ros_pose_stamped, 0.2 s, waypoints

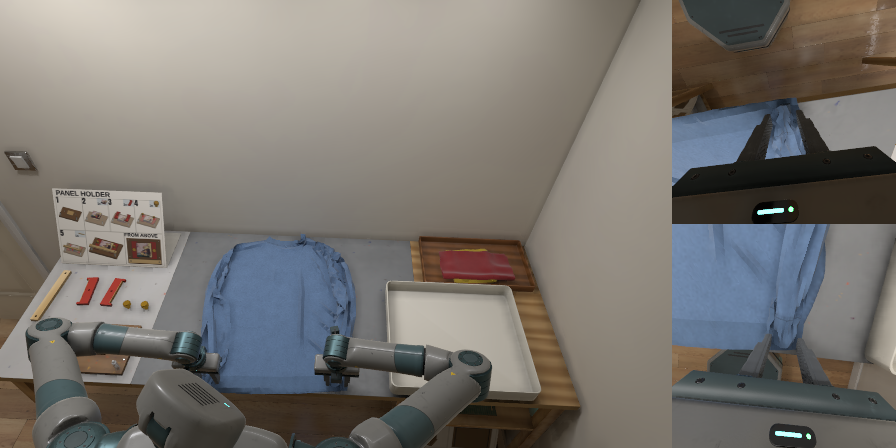R 461 -224 30, 14 0 -99, -1 -100 0, 46. L 446 181 31, 14 0 -99, 0 100 0, 46. Base. Camera -168 -234 1349, 71 3 -70, 5 -100 2
right_pose: {position: {x: 0.4614, y: -0.2239, z: 0.0298}, orientation: {x: 0.998, y: -0.003, z: 0.068, w: 0.002}}
right_gripper: {position: 0.0462}
left_pose: {position: {x: 0.4460, y: 0.1813, z: 0.0308}, orientation: {x: 0.000, y: 0.998, z: 0.000, w: 0.070}}
left_gripper: {position: 0.0456}
base: {forward: 0.0000, left: 0.0000, turn_left: 0.000}

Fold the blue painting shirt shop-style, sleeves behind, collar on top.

right_pose: {position: {x: 0.4617, y: -0.2238, z: 0.0299}, orientation: {x: 0.998, y: -0.003, z: 0.069, w: 0.002}}
left_pose: {position: {x: 0.4464, y: 0.1808, z: 0.0309}, orientation: {x: 0.000, y: 0.998, z: 0.000, w: 0.070}}
base: {forward: 0.0001, left: 0.0000, turn_left: 0.000}
